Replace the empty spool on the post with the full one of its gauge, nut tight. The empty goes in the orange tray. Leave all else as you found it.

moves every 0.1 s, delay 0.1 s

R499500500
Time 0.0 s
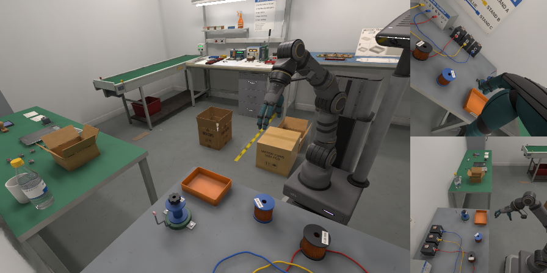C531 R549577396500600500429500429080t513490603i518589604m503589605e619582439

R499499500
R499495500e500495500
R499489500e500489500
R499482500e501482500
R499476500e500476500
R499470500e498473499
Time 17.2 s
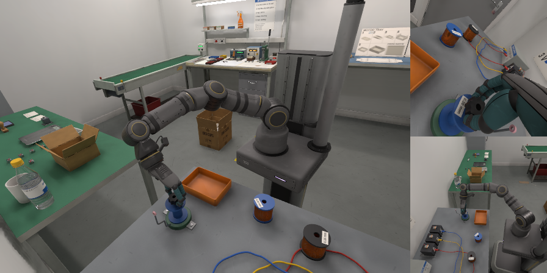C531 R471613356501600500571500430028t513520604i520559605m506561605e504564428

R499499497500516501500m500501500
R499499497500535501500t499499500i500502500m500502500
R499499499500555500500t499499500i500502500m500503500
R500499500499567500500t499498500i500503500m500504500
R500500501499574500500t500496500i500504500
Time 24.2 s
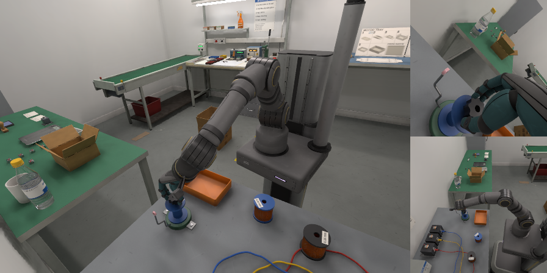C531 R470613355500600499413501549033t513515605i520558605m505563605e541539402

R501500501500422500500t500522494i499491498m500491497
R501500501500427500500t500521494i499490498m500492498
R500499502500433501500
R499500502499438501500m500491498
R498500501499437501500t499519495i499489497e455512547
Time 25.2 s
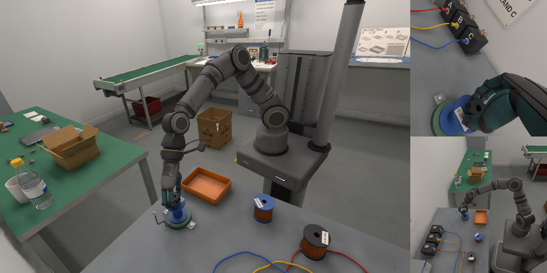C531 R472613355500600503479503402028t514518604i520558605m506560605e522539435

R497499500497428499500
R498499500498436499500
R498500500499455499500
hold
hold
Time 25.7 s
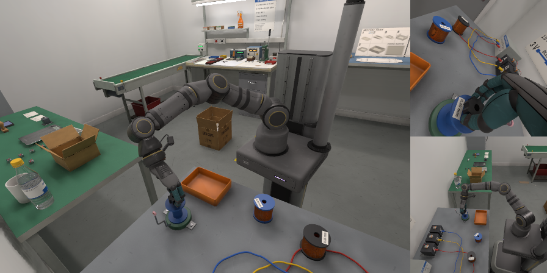C531 R471612355500600500565500424028t516518605i520558605m506559605e506560429

hold
hold
hold
R499500500t496521494i499491498m499493497
hold
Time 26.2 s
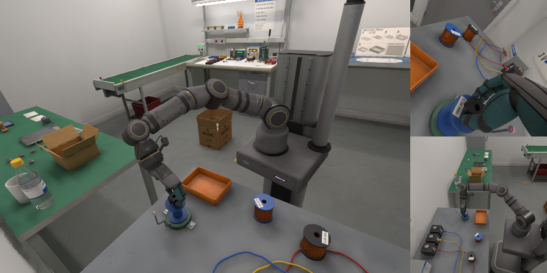C531 R471612355500600501571500430028t516518605i520558605m506559605e505562426

hold
hold
hold
R499500498500499500500t498513497i499494499m500494499
R499499498500501500500t500503500i500498500m500499500
R498499498500515500500t500499500i500501500m500501500
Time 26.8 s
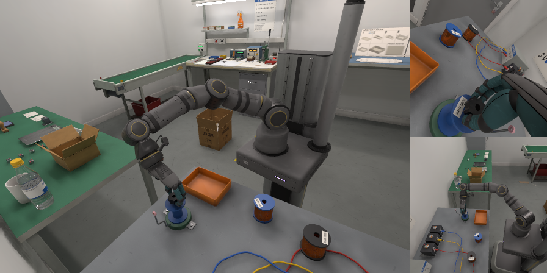C531 R471612355500600501571500430028t514518605i521559605m505560605e505562426

R498499498500533501500t500499500i500501500m500501500
R499500499499552501500t499499500i500502500m500502500
R500500500499564500500t499498500i500502500m500503500
R500500501499570500500t499496500i500506500m500505500
R500501501500573500500t499496499i499505500
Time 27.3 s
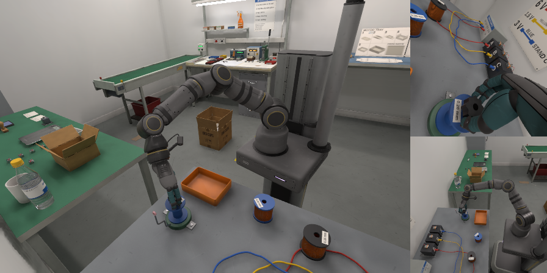C531 R471612354500600501526501404035t514514605i521561605m505563605e510552435

R500502501500573500500t499498499
R499501502500573501500t499500500
R499499501499569501500
R499495500498565502500
R499493500498563502500
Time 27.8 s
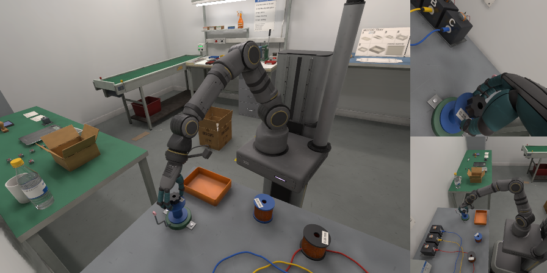C531 R471614355502600502436503423041t513512605i520566605m505566605e532533428

R498493499499563502500
R498494499500566503500
R497495499501569503500
R497497500501570503500
R498497500501567503500
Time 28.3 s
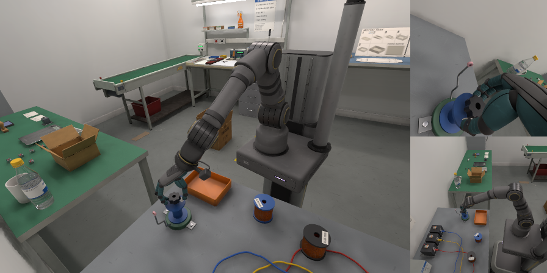C531 R471613355503600499400503499041t513512605i520566605m505566605e544532413

R500498500502556502500t500505500i500496500m500496500
R501499500502538502500t500510500i500490500m500490500e490520475
R501500500502514501500t500504499i500498500m500498500
R500500500501486500500t501510498i500496499m500497499
R499500500500462500500t502516496i499495499m500495498
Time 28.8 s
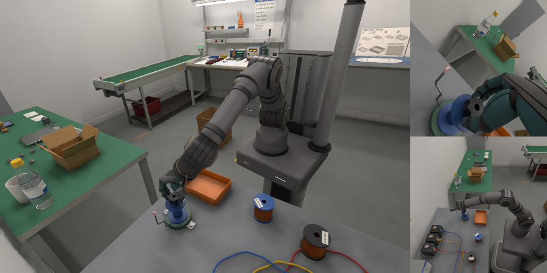C531 R471612355500600500415500553032t512516605i520561606m505561605e542540401

R499499500500444500500t502519495i499492498m500492497
R499499501500435500500t501520495i499491498m500490497
R500499501500432500500
R500500501500433500500t499520495
R500500501500436501500
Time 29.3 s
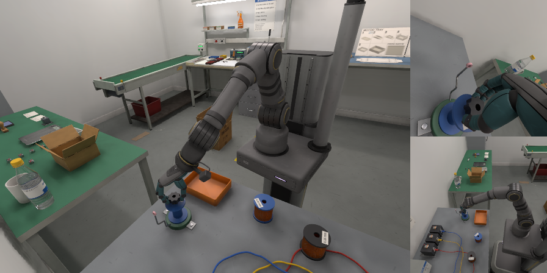C531 R471613355502600500402502483028t514519604i520559605m505560604e544532412

R499500501500440501500
R498500501500440501500
R498500500499436500500
R498499500498430500500e438530547
R498498500497427499500
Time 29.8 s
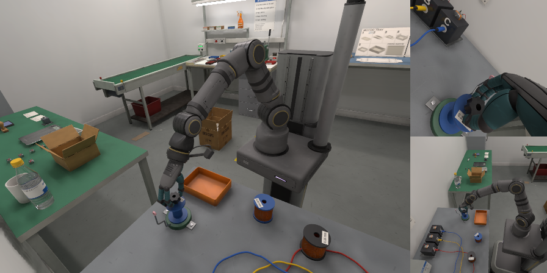C531 R471613355501600503454503411028t514519604i520559605m505560604e530534429

R498498500497425499500
R498498499497425499500
R498499499497428499500
R498499499498433499500t498520494m500492498
R498500500499446499500
